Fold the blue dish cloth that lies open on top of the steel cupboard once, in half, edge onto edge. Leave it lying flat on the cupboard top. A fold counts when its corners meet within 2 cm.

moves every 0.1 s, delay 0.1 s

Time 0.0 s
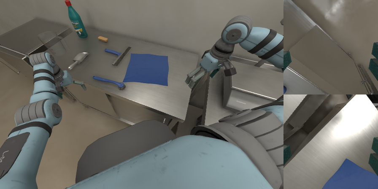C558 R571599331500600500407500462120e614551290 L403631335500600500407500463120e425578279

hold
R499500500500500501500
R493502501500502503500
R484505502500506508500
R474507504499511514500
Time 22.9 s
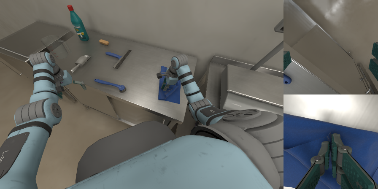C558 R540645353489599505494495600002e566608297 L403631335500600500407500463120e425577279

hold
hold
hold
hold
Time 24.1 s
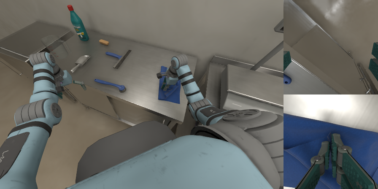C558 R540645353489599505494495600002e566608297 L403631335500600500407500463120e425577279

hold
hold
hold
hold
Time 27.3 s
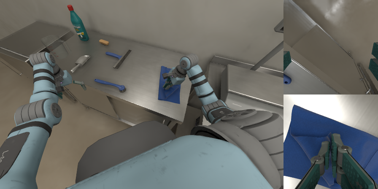C558 R542637350478597511476484596002e580604294 L403631335500600500407500463120e425577279

R507493493501483501500
R508493492501483501500
R510493491501483502500
R512494489501483502500
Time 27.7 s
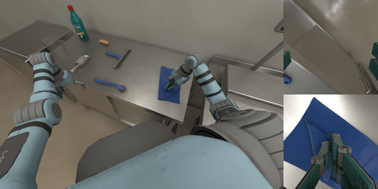C558 R546634346474596507453481586002e588600293 L403631335500600500407500463120e425577279

R513495487502483502500
R514496486502483502500
R516498485501483502500
R516500484501483502500
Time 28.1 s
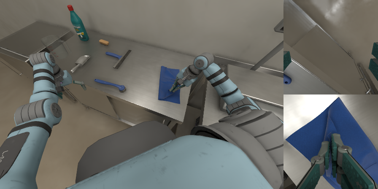C558 R551633341470595504435477573002e597593290 L403631335500600500407500463120e425577279

R515503485502483503500
R515505485502483503500
R513507488502483503500
R511509490502483503500
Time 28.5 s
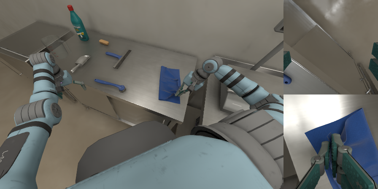C558 R558634335466594499420472553002e608581285 L403631335500600500407500463120e425577279

R508511492503484503500
R506511494504484503500
R504511496506484504500
R503510497506485505500
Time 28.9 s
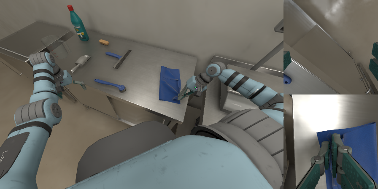C558 R561639332462592495411465529002e611577283 L403631335500600500407500463120e425577279

R502505498504491503500
hold
hold
hold
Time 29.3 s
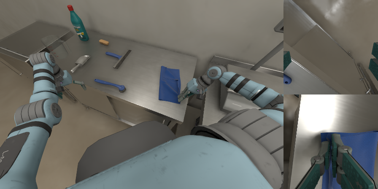C558 R561641331459591495410460518002e612576282 L403631335500600500407500463120e425577279

R500500500500500499527
hold
hold
hold
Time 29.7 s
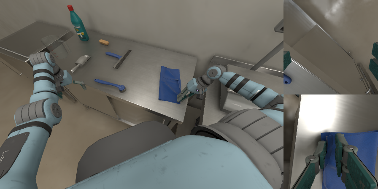C558 R561641331460591495410461518030e612576282 L403631335500600500407500463120e425577279

hold
hold
hold
hold
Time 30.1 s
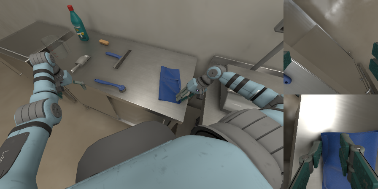C558 R561641331460591495410461518030e612576282 L403631335500600500407500463120e425577279

R502494501497500499500
R506483502493499495500
R509473499490498492500
R508467492489497492500
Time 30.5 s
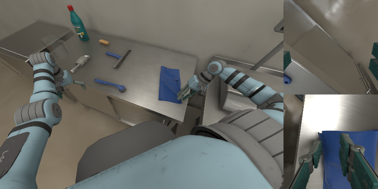C558 R563636332464593489408466519030e611577284 L403631335500600500407500463120e425577279

R506472490491498494500
R503487493495499497500
hold
R501500499
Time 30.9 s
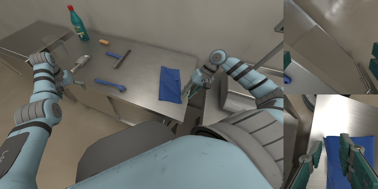C558 R565627329471593479405475520030e610575288 L403631335500600500407500463120e425577279

hold
R497499504502499500500
R493496511506496501500
R489495518509490502500
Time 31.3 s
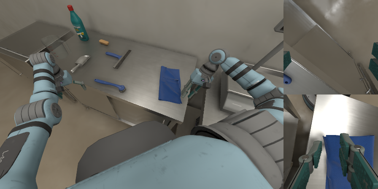C558 R564627331471594481405474516030e608577289 L403631335500600500407500463120e425577279

R486496522512483503500
R484497525514479504500
R482497529515478503500
R480497533515477502500
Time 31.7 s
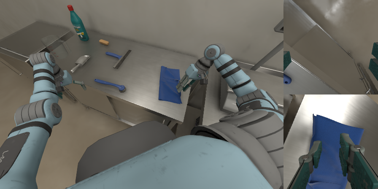C558 R558625342470595491407469483030e598587295 L403631335500600500407500463120e425577279

R477497537515477502500
R476497538515477501500
R476497538515478500500
R477497537515478499500
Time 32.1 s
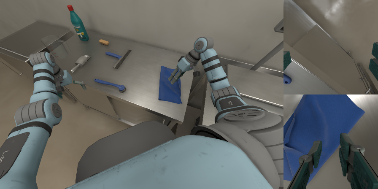C558 R549624356469595498418473450029e585593303 L403631335500600500407500463120e425577279

R479497534514478497500
R481497532513477495500
R483497528511477494500
R484498525509476492500
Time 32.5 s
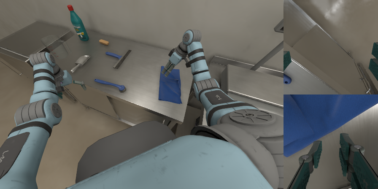C558 R540623371472596505440487421030e568592312 L403631335500600500407500463120e425577279

R486498521507477491500
R490498515505481492500
R496499506503491495500
hold
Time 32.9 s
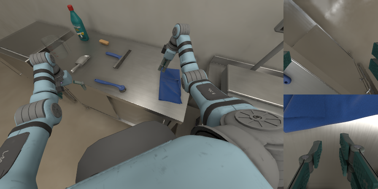C558 R535622378482598505467499406030e554586319 L403631335500600500407500463120e425577279

hold
hold
hold
hold
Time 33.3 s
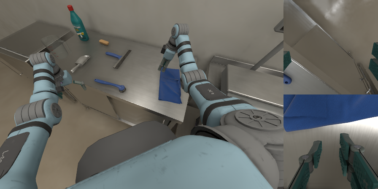C558 R535622378482598506467500406030e554586319 L403631335500600500407500463120e425577279

R499505500e500505500 L500505500e500505500
R500513500e500513500 L500514500e500514500
R500520500e501521500 L500520499e500521500
R500520500e501521500 L500520500e500522500
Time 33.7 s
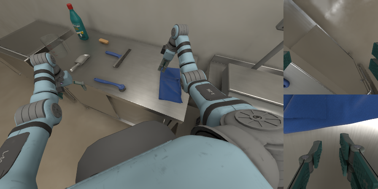C558 R535623379482598506467500406030e554585319 L403632335500600500407500463120e425576280

R500514500e500516500 L500514501e500516500
R500507500 L500506500
R500501500
hold
